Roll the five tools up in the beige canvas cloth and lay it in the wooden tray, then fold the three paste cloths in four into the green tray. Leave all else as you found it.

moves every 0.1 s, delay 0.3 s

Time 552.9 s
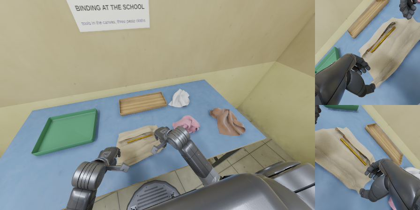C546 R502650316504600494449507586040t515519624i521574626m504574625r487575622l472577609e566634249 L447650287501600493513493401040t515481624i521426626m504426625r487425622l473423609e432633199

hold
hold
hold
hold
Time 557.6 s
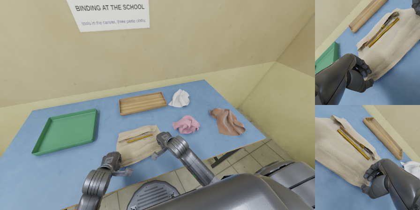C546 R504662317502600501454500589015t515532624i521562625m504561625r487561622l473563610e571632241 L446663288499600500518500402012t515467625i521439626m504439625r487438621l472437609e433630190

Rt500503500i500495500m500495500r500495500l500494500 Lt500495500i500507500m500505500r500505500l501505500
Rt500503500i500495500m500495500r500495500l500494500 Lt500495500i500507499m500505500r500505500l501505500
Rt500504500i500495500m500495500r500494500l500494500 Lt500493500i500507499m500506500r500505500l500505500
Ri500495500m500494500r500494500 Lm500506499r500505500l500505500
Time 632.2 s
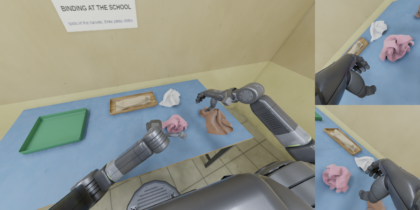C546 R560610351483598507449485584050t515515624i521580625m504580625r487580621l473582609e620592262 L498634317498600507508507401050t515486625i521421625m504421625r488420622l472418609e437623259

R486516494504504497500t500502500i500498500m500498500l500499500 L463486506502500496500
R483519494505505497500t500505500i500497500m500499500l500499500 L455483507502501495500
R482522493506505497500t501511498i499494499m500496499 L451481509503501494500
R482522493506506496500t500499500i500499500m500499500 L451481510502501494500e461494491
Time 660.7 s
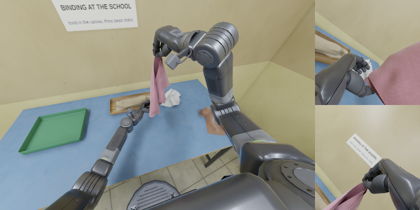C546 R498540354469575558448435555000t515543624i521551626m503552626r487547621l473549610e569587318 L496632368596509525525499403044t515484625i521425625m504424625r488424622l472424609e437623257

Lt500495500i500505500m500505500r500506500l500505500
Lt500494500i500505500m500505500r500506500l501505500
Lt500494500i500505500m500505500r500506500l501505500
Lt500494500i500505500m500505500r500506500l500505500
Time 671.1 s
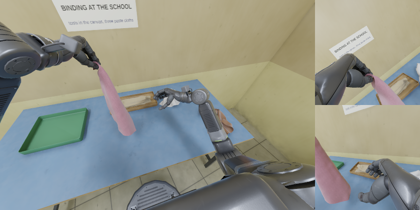C546 R499606353427566481462484591060t515509624i521584625m504584626r488585622l472587609e575623280 L443547339513587547504547412000t514460626i521448626m503450626r488453621l472451609e381566268

hold
hold
hold
hold
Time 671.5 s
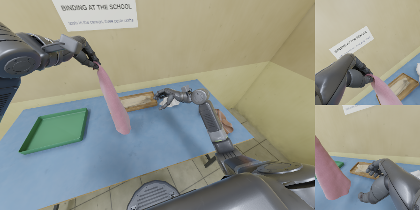C546 R499606353427566481462484591060t515509624i521584625m504584626r488585622l472587609e575623280 L443547339513587547504547412000t514460626i521448626m503450626r488453621l472451609e381566268

hold
hold
hold
hold
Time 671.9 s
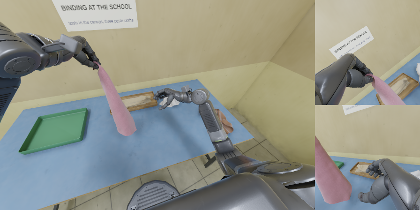C546 R499606353427566481462484591060t515509624i521584625m504584626r488585622l472587609e575623280 L443547339513587548504547412000t514460626i521448626m503450626r488453621l472451609e381566268

hold
hold
hold
hold
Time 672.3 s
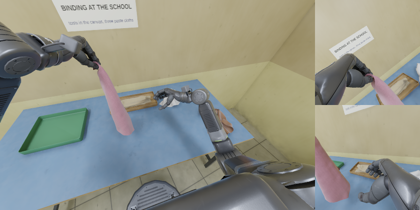C546 R499606353427566481462484591060t515509624i521584625m504584626r488585622l472587609e575623280 L443547339513587548504547412000t514460626i521448626m503450626r488453621l472451609e381566268

hold
hold
hold
hold
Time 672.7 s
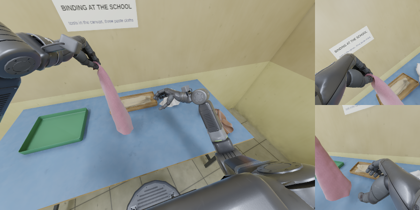C546 R499606353427566481462484591060t515509624i521584625m504584626r488585622l472587609e575623280 L443547339513587548504547412000t514460626i521448626m503450626r488453621l472451609e381566268

hold
hold
hold
hold
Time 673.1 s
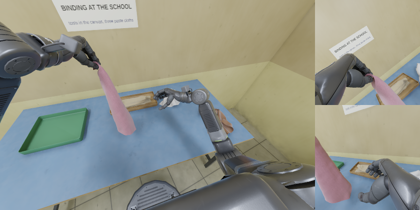C546 R499606353427566481462484591060t515509624i521584625m504584626r488585622l472587609e575623280 L443547339513587548504547412000t514460626i521448626m503450626r488453621l472451609e381566268

hold
hold
hold
hold
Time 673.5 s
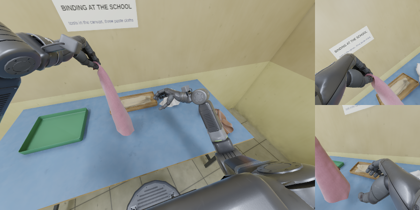C546 R499606353427566481462484591060t515509624i521584625m504584626r488585622l472587609e575623280 L443547339513587548504547412000t514460626i521448626m503450626r488453621l472451609e381566268

hold
hold
hold
hold
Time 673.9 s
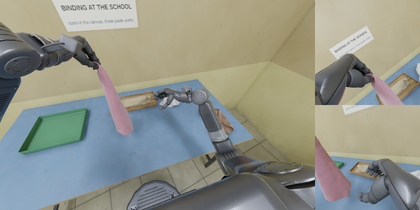C546 R499606353427566481462484591060t515509624i521584625m504584626r488585622l472587609e575623280 L443547339513587548504547412000t514460626i521448626m503450626r488453621l472451609e381566268

hold
hold
hold
hold
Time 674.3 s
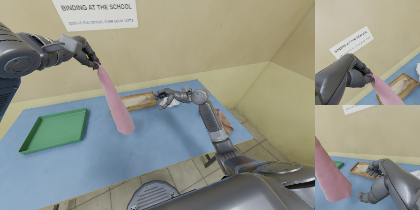C546 R499606353427566481462484591060t515509624i521584625m504584626r488585622l472587609e575623280 L443547339513587548504547412000t514460626i521448626m503450626r488453621l472451609e381566268

hold
hold
hold
hold
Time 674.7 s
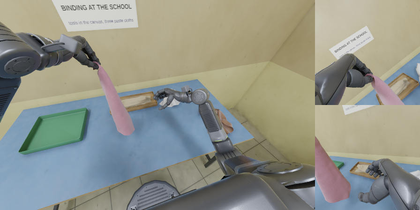C546 R499606353427566481462484591060t515509624i521584625m504584626r488585622l472587609e575623280 L443547339513587548504547412000t514460626i521448626m503450626r488453621l472451609e381566268

hold
hold
hold
hold
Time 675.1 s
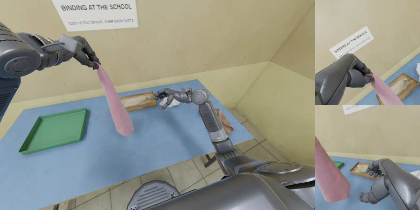C546 R499606353427566481462484591060t515509624i521584625m504584626r488585622l472587609e575623280 L443547339513587548504547412000t514460626i521448626m503450626r488453621l472451609e381566268

hold
hold
hold
hold
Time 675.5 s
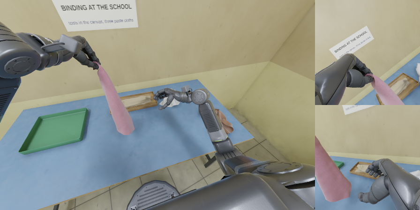C546 R499606353427566481462484591060t515509624i521584625m504584626r488585622l472587609e575623280 L443547339513587548504547412000t514460626i521448626m503450626r488453621l472451609e381566268

hold
hold
hold
hold
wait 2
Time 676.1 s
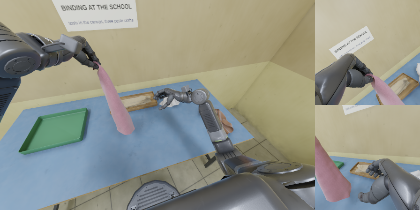C546 R499606353427566481462484591060t515509624i521584625m504584626r488585622l472587609e575623280 L443547339513587548504547412000t514460626i521448626m503450626r488453621l472451609e381566268

hold
hold
hold
hold
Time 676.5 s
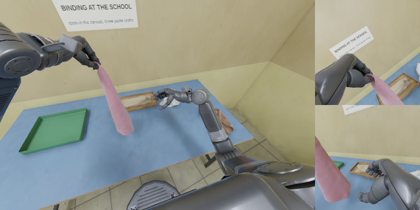C546 R499606353427566481462484591060t515509624i521584625m504584626r488585622l472587609e575623280 L443547339513587548504547412000t514460626i521448626m503450626r488453621l472451609e381566268

R500500499500500501500 L500499498500503500500
R500502499499500502500 L499499497500507500500
R499505499498500503500 L499499496500512500500
R498506499497500503500e494505495 L499499495500515500500
R498506499497500503500 L499499495500516500500
R499506499497501503500 L500500495500517500500
R499506499497501504500 L500499496500517500500
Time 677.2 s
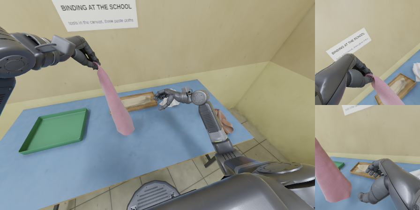C546 R498608353426564480462484591060t515509624i521584625m504584626r488585622l472587609e574624279 L443547339518587546494547412000t514460626i521448626m503450626r488453621l472451609e379567265

R499507498497501504500 L501499496500517500500
R499507498497500504500 L501499496500516500500
R499507499497500503500 L500499495500516500500
R499506499497500503500 L500498495500516499500
